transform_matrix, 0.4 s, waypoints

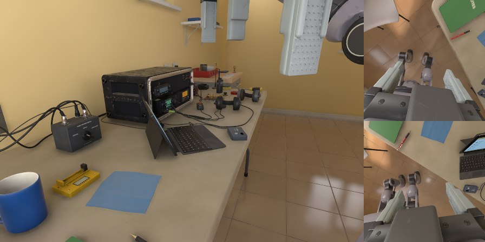R 329 -351 1118, 1 0 -100, -4 -100 0, 94. L 400 -57 1086, 0 0 -100, 0 -100 0, 94. Camera 538 14 1095, -32 -89 -33, -94 34 -2
right matrix: 0.999 -0.040 0.012 0.329 -0.040 -0.999 0.004 -0.351 0.012 -0.005 -1.000 1.118; gripper: 0.094
left matrix: 1.000 0.000 0.000 0.400 0.000 -1.000 0.000 -0.057 0.000 0.000 -1.000 1.086; gripper: 0.094

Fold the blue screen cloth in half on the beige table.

right matrix: 0.902 -0.426 0.074 0.342 -0.430 -0.902 0.044 -0.409 0.048 -0.072 -0.996 1.099
left matrix: 1.000 0.000 0.000 0.399 0.000 -1.000 0.000 -0.057 0.000 0.000 -1.000 1.086
